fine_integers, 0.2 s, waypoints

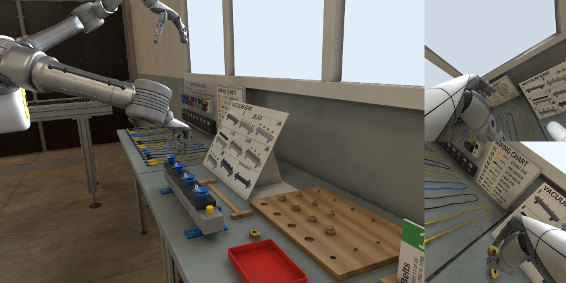R 635 -114 73, 0 1 -100, 100 10 0, 11, tips 16 33 134, 16 71 135, 7 48 68, -11 47 60. L 674 -29 505, 0 0 -100, -100 0 0, 104, tips 9 10 133, 25 -112 135, 6 -113 135, -11 -113 131. Camera 85 -1242 415, 51 82 -24, 84 -54 -5
63536,-11409,7256,-21119,-23234,-107,1086,1559,3259,13423,1630,7090,13501,707,4840,6786,-1088,4693,6038,67411,-2906,50549,22212,-22210,-41,10370,877,991,13309,2492,-11246,13485,649,-11256,13531,-1138,-11317,13131

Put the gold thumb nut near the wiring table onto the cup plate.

62602,-13302,10104,-20533,-23694,10,0,1559,4406,13121,1785,5997,13209,703,4771,6831,-1087,4631,6049,67411,-2929,50560,22216,-22213,-43,10370,877,991,13309,2492,-11246,13485,649,-11256,13531,-1138,-11317,13131
